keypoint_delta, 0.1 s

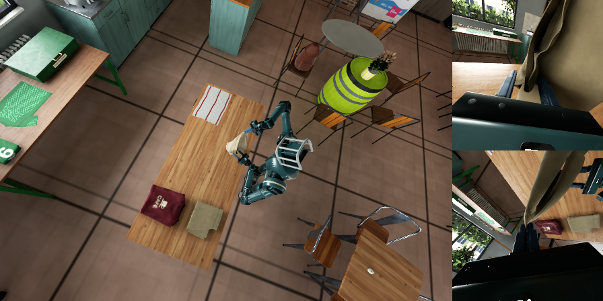R 359 1316 662, -62 78 2, 62 51 -59, 3. L 343 1652 603, -72 9 69, 69 0 72, 44. Base. Camera 2724, 14 93 35, 99 -15 0

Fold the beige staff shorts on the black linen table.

R500499500503503497498498502 L499501501496500497503500503 B500500500
